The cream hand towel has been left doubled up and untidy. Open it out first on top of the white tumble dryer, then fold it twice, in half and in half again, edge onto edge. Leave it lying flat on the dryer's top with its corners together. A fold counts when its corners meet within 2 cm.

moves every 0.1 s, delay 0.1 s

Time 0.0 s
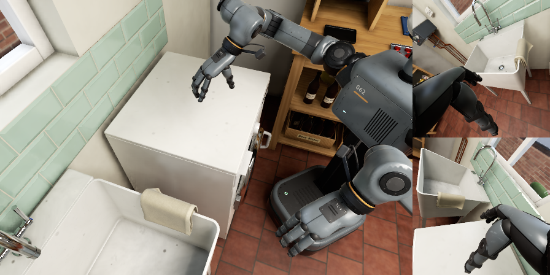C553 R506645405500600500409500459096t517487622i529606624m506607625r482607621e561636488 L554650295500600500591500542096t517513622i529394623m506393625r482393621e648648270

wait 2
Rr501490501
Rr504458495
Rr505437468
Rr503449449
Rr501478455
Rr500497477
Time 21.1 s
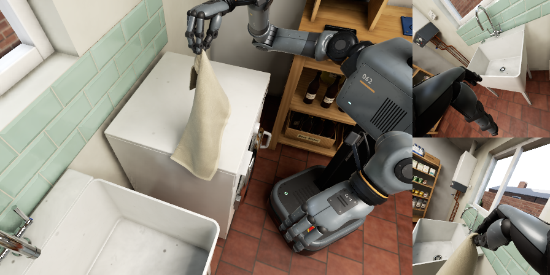C553 R494603401471580447426446458000t517536624i524552625m506549624r486542556e558647482 L554639295500600500591500542096t517513622i529394623m506393625r482393621e648637270

R511527536503512496500
R511528535502511496500
R511529536502512496500
R510528536503512496500
R510528536503512495500
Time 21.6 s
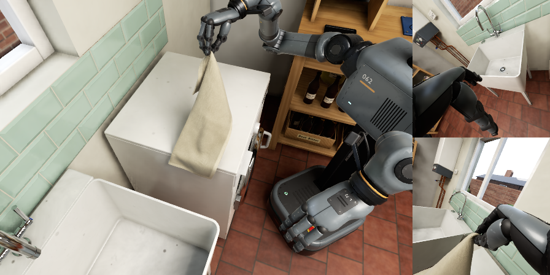C553 R501618421466584457416453474000t517536624i524552625m506549624r486542556e572658493 L554639295500600500591500542096t517513622i529394623m506393625r482393621e648637270

R511528536502512495500
R512527537502512495500
R512526538503513493500
R512525538503514491500
R512523538503514489500
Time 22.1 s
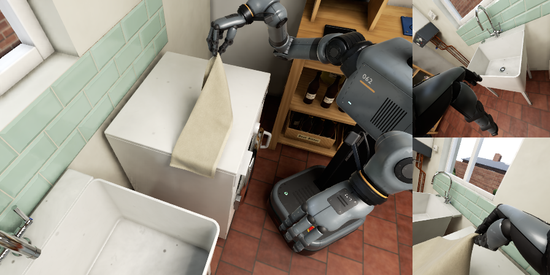C553 R507633441467589469408463492000t516536624i524552625m506549624r486542556e586670498 L554639295500600500591500542096t517513622i529394623m506393625r482393621e648637270

R513522538503514488500
R513522538503515488500
R513522538504515488500
R512519535504513489500
R511517532503511491500e517497508
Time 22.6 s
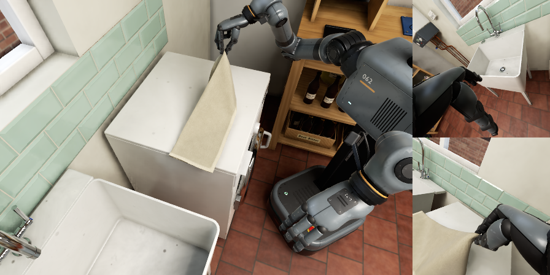C553 R515645462480596481403483516000t516536624i524551625m506549624r486542556e597673501 L554639295500600500591500542096t517513622i529394623m506393625r482393621e648637270

R508514525502509493500e518492511
R506509516501507495500e513492509
R503504508501503497500
hold
hold
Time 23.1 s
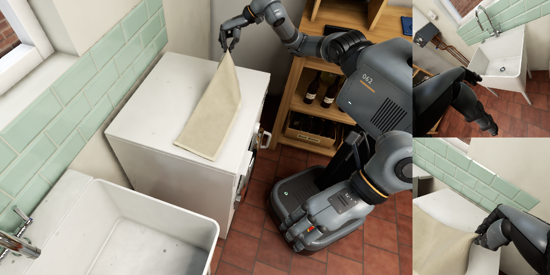C553 R519651472487598485404492528000t516536624i524551625m506549624r486542556e604671505 L554639295500600500591500542096t517513622i529394623m506393625r482393621e648637270

hold
hold
hold
hold
hold
